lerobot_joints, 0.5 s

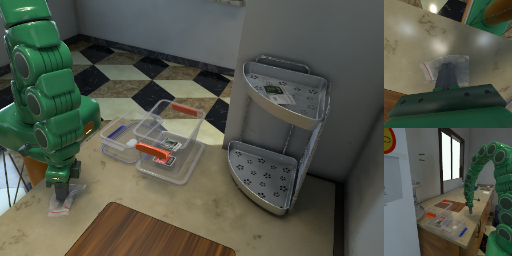R joints 35 6 3 33 -25 11 -43, 369 -275 15, -12 -7 -99, -46 89 -1, 1. Camera 869 -685 669, -27 77 -58, 92 38 7
{"j1.pos": 34.9, "j2.pos": 6.5, "j3.pos": 3.2, "j4.pos": 33.3, "j5.pos": -24.8, "j6.pos": 11.0, "j7.pos": -42.9, "grip.pos": 1}

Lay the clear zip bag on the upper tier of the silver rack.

{"j1.pos": 34.3, "j2.pos": 5.1, "j3.pos": 4.3, "j4.pos": 32.7, "j5.pos": -25.0, "j6.pos": 13.2, "j7.pos": -43.9, "grip.pos": 0}
